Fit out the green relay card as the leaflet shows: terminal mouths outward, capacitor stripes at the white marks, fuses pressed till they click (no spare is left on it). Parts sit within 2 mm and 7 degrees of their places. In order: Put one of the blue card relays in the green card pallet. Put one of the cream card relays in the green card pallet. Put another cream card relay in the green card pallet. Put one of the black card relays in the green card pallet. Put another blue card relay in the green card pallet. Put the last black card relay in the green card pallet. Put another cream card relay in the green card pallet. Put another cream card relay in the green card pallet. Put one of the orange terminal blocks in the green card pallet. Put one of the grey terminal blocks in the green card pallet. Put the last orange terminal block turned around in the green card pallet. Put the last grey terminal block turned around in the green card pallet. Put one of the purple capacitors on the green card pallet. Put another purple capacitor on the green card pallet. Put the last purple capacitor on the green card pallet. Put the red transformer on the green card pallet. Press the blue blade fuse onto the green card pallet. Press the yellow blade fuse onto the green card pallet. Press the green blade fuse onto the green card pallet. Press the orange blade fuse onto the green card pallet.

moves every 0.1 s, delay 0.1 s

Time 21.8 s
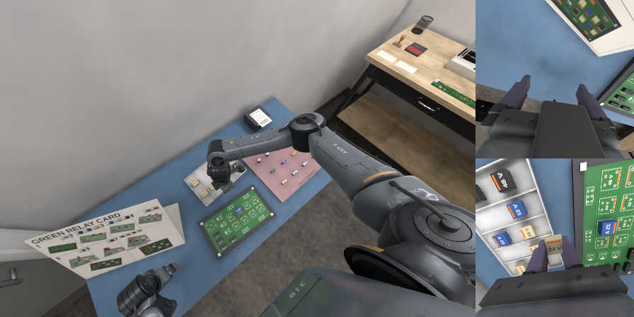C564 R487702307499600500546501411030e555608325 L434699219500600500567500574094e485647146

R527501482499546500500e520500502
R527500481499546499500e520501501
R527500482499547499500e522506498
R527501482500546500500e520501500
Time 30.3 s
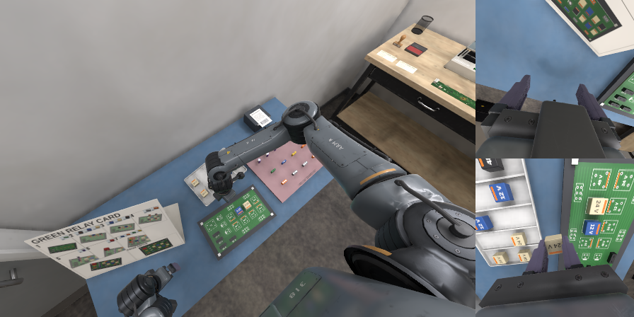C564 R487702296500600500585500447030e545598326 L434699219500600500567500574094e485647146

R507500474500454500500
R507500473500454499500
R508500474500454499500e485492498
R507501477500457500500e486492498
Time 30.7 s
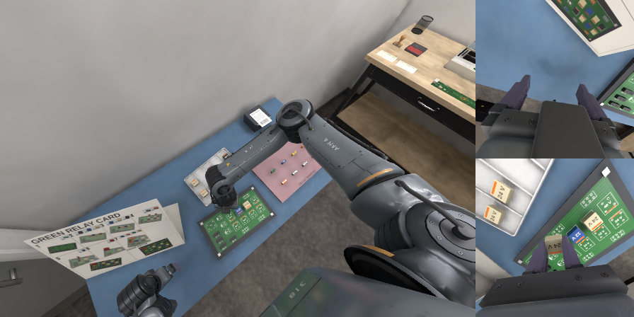C564 R490702285500600500599500515030e539596325 L434698219500600500567500574094e485647146

R506504480500462500500e488496497
R505513485500473500500e490503495
R502521490499484500500e493510493
R501521496499492500500
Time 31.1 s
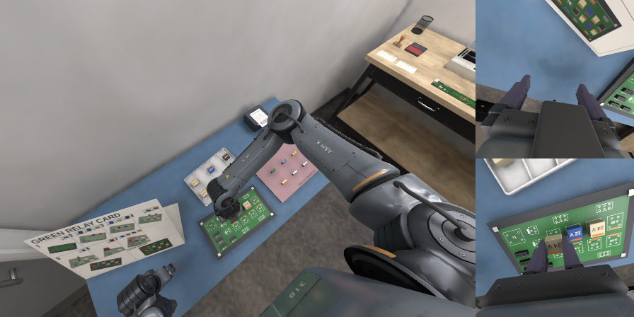C564 R492707278500600500583500556030e534597323 L434698219500600500567500574094e485647146

R501515499
R501508500
hold
hold
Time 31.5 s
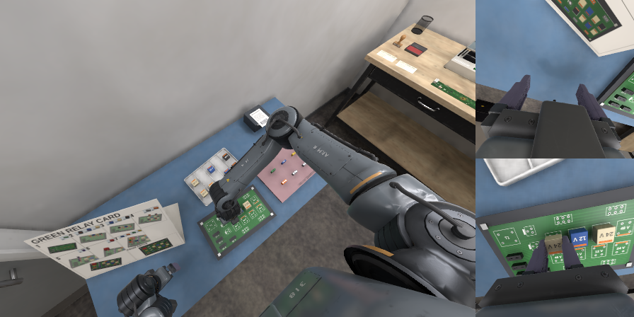C564 R492712277500600500582500558030e534600322 L434699219500600500567500574094e485647146

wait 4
R499502501501500500500
R499505501
R500506500
R501505500
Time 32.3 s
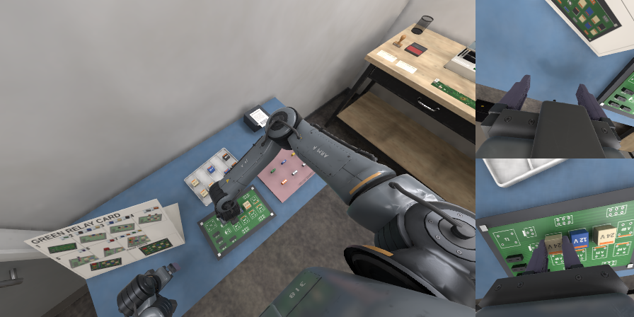C564 R492713278500600500582500557030e534600321 L434699219500600500567500574094e485647146

R501505500
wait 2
R501503500
R501501499
hold
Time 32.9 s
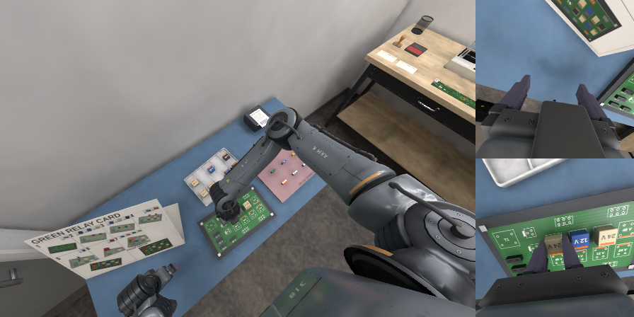C564 R492713278500600500582500557030e534600322 L434699219500600500567500574094e485647146

R502501498
R502503499
R501505500
hold
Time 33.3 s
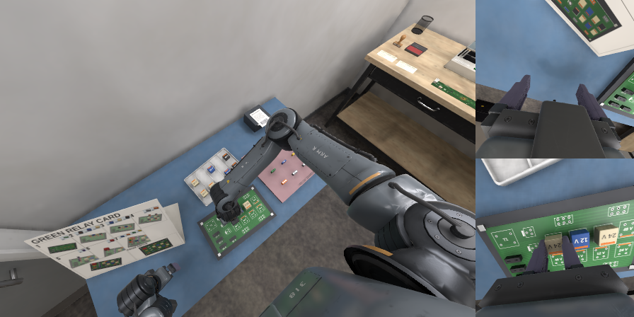C564 R492714277500600500582500557030e534601321 L434698219500600500567500574094e485647146

hold
R500500500500500500510
R500500500500500500508
hold
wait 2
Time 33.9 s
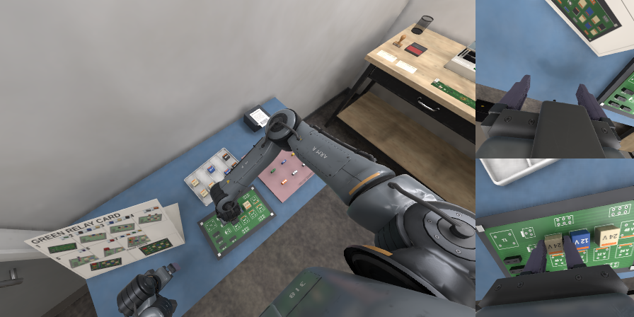C564 R492714277500600500582500557040e534601321 L434699219500600500567500574094e485647146

hold
hold
hold
R500494500
R500486501500501500500
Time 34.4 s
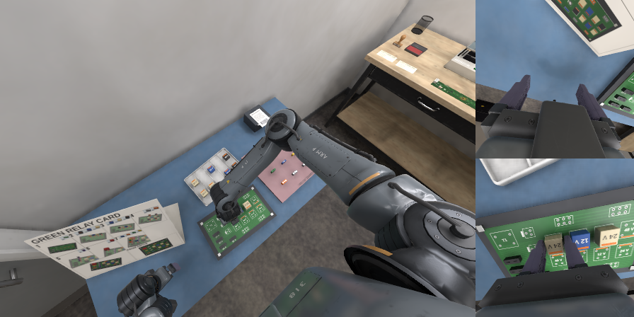C564 R492713277500600500582500557038e534601321 L434699219500600500567500574094e485647146

R499476508500508500500
R498471517500517500500
R497481530500531500500
R496494540500543500508e521496509
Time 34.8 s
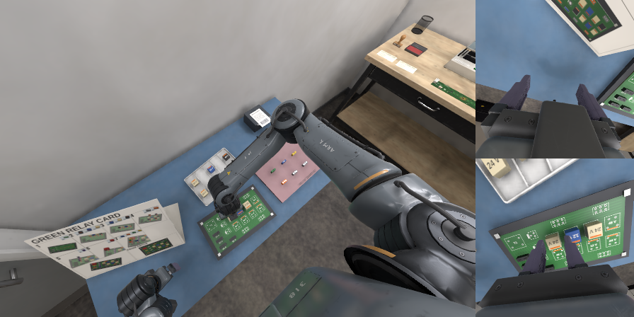C564 R491703285499600501595500533038e540595326 L434699220500600500567500574094e485647146

R496500544500548500500e520500507
R495500546500549500500e519502505
R496501545500548500500e517503503
R496501545500548500500e514503502
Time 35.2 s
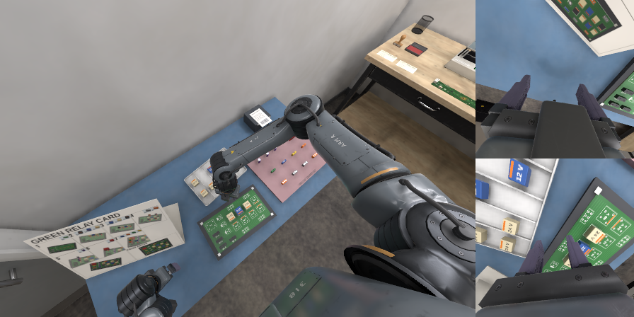C564 R489703305500600500591500460046e548596328 L434698220500600500567500574094e485647146

R496500545500549500500
R495500544500548500500
R496501545500548500500
R496500545500549500500
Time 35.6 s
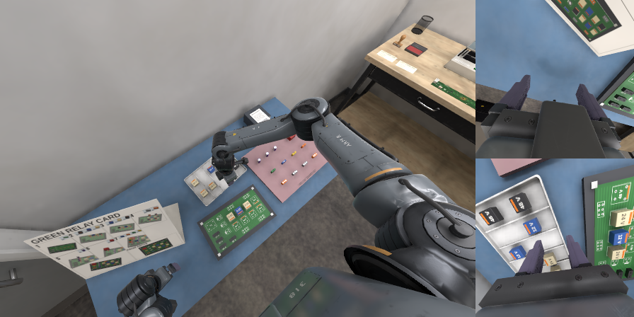C564 R487703325500600500539500408046e551598328 L434698219500600500567500574094e485647146

R496500545501548500500
R495500545501548500500e491504496
R495500544500548501500e486503496
R495501542500545501500e482503494
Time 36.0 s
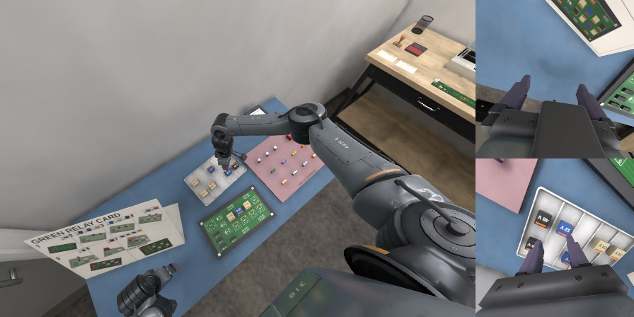C564 R485703345500600500465500406046e548601326 L434698219500600500567500574094e485647146

R497509535501537500500
R497516525501527500500
R498518513501515500500
R499515505501506500500
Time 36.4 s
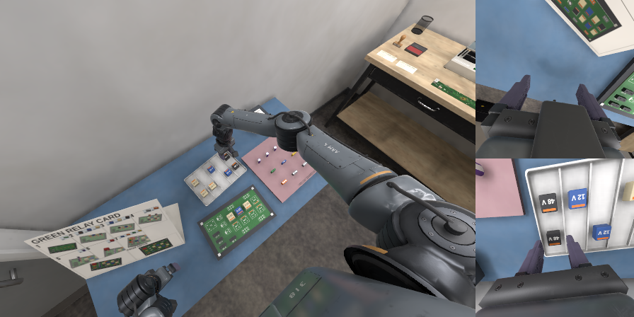C564 R484709357500600500429500430046e538604321 L433699219500600500567500574094e485647146

R500508502
hold
R500501500500499500500
hold
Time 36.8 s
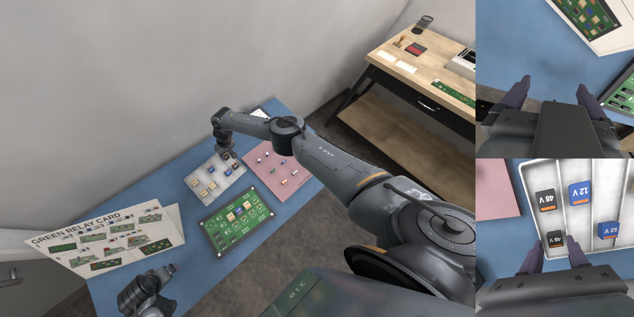C564 R484711357500600500428500431046e536605320 L434699220500600500567500574094e485647146

hold
hold
hold
R500502500
R500505500
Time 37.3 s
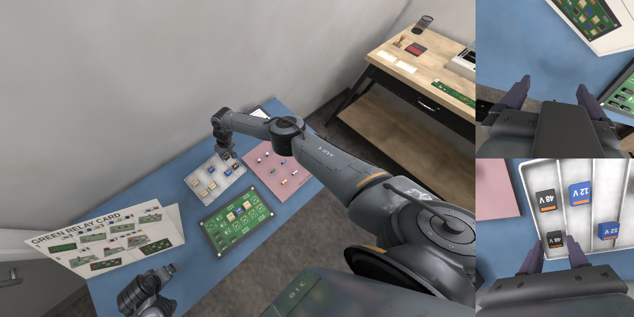C564 R484712357500600500428500430046e536606320 L434699219500600500567500574094e485647146

R499509499
R500511499
R499510500
R500507501
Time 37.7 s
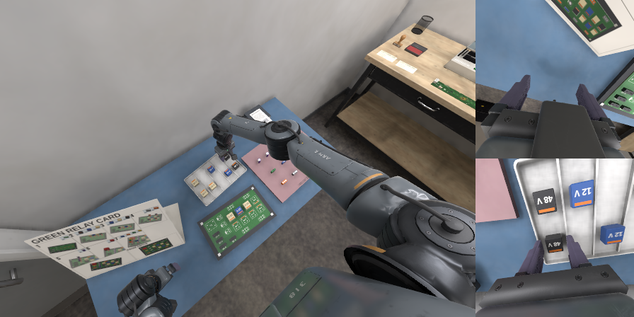C564 R484716357500600500428500430046e532608316 L434699219500600500567500574094e485647146

hold
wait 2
R500500500500500500475
hold
hold
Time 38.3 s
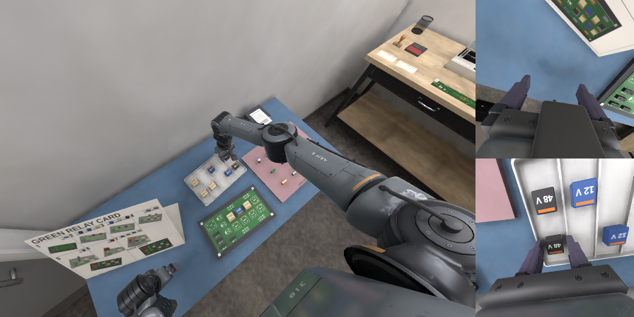C564 R484717357500600500428500430046e531608316 L434699219500600500567500574094e485647146

hold
hold
hold
hold
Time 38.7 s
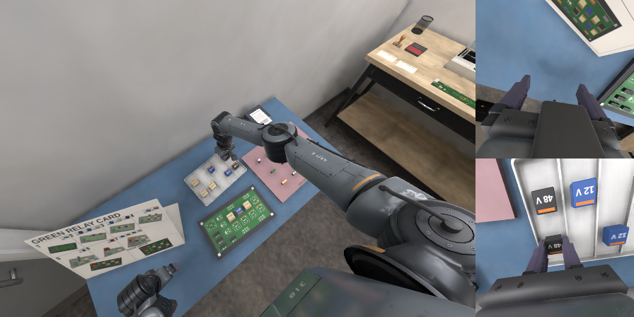C564 R484717357500600500428500430030e531608316 L434699219500600500567500574094e485647146

hold
R500494500
R500486500
R501474499500498500500
R503466495499492500500
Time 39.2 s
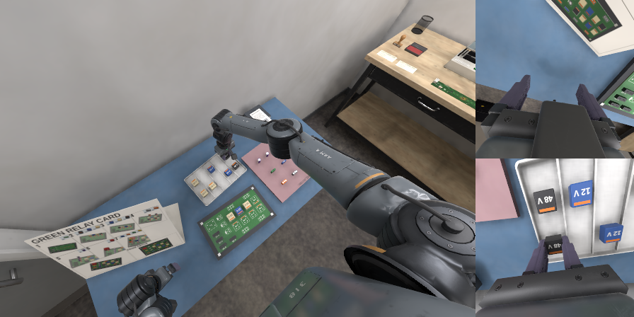C564 R484710357500600501429500429030e537605321 L434699219500600500567500574094e485647146

R511472484499476500500
R517484473500461500500e538486518
R521495467500455499500
R520499466499453499500
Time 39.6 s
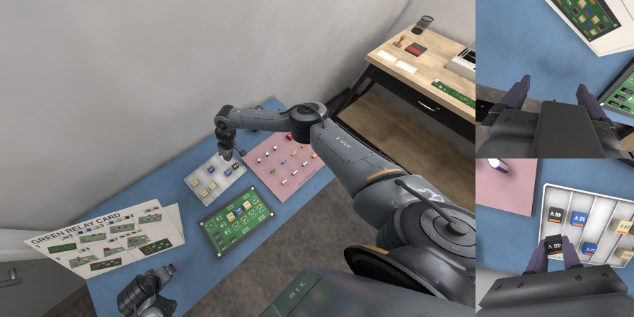C564 R490702347500600501473501404030e553599328 L434699219500600500567500574094e485647146

R520500467499453500500
R520500467499453500500
R520500467499453500500
R519500468499453500500e515490504
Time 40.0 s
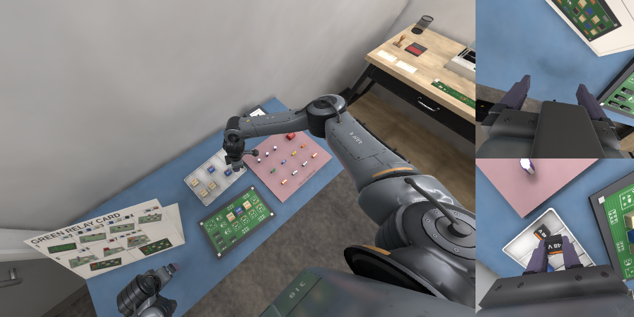C564 R499702332500600500545500411030e563596330 L434698219500600500567500574094e485647146

R520500468500453500500e513489504
R520500468500453500500e512491503
R521500467499454500500
R520500468500454500500
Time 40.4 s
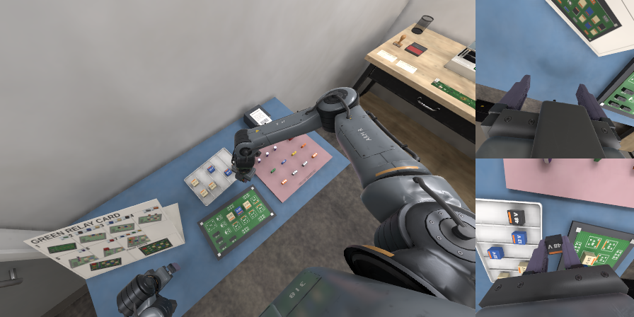C564 R509701317500600500593500463030e569592332 L434698219500600500567500574094e485647146

R520500468500453500500
R519501468499454500500e504495501
R518502471499458500500e502495501
R516504475500463500500
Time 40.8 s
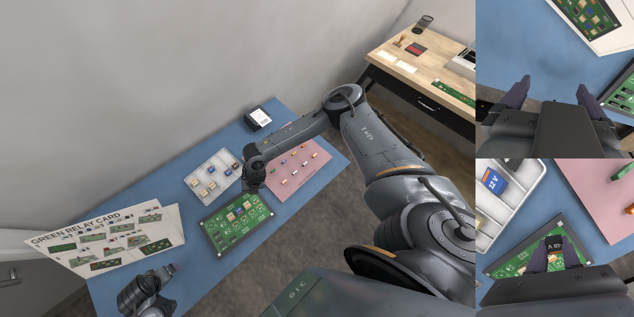C564 R517702304500600500595500531030e572590332 L434698219500600500567500574094e485647146

R512513482500473500500
R507522488500483500500
R503521495500492500500
R501515498
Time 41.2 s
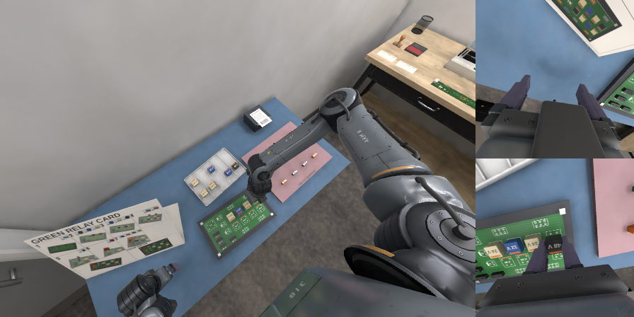C564 R521710298500600500582500558030e570594331 L434698219500600500567500574094e485647146

R500507501
hold
hold
R500500500
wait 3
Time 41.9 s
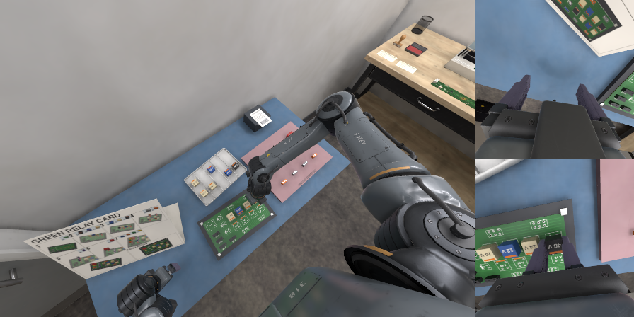C564 R521712298500600500582500557030e570595331 L434698219500600500567500574094e485647146

R500502500
R500505500
R500506500
R500505500
R500503500
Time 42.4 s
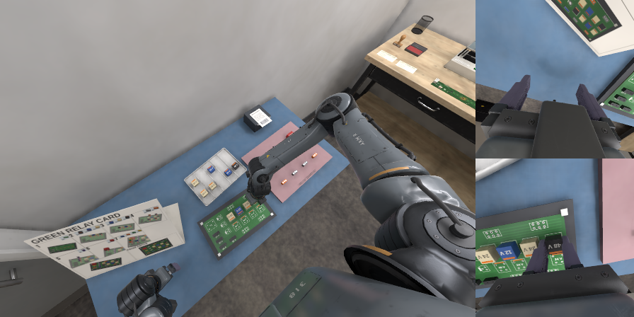C564 R521714298500600500582500557030e570597330 L434698219500600500567500574094e485647146

hold
hold
R500501500500500500510
R500501500500500500508
hold
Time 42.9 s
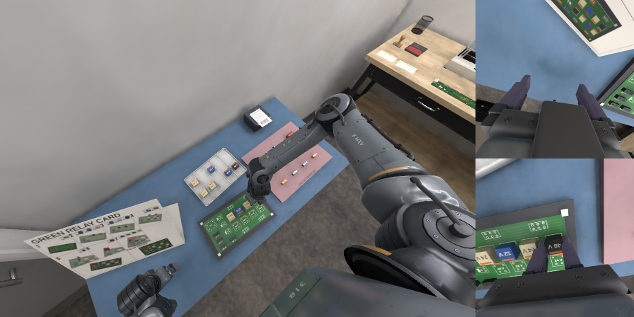C564 R521714298500600500582500557032e570597330 L434699219500600500567500574094e485647146

hold
hold
hold
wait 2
R500494500
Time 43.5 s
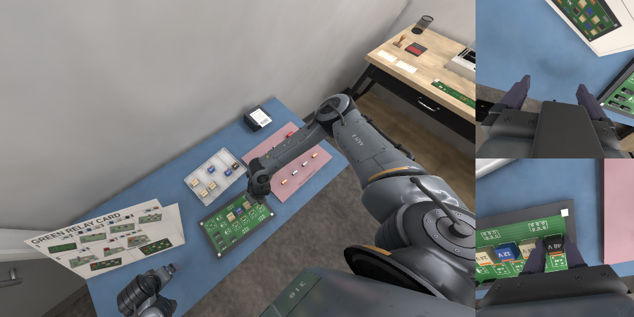C564 R521714298500600500582500557038e569597330 L434698219500600500567500574094e485647146

R499487501
R495477506500499500500
R489472513500498500500
R476480526500497500500e487483505
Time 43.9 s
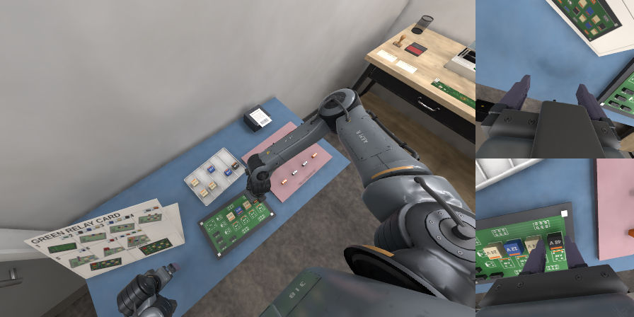C564 R519705301500600500581500559038e570591332 L434698219500600500567500574094e485647146

R465492538500495500508e475488503
R458498544500494500500
R458500545500495500500
R460501544500495500500
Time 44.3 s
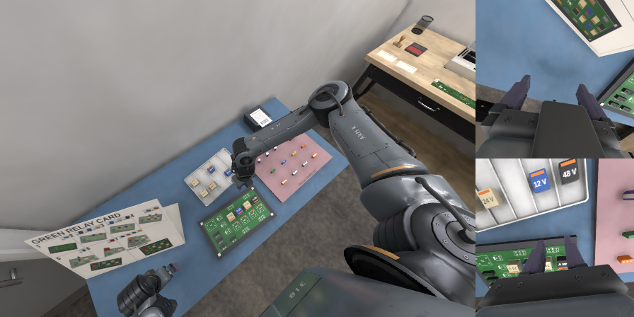C564 R501703319500600500576500565045e558588332 L434699219500600500567500574094e485647146

R462502541500495500500
R470510532501496500500
R480517522501497500500
R491518510
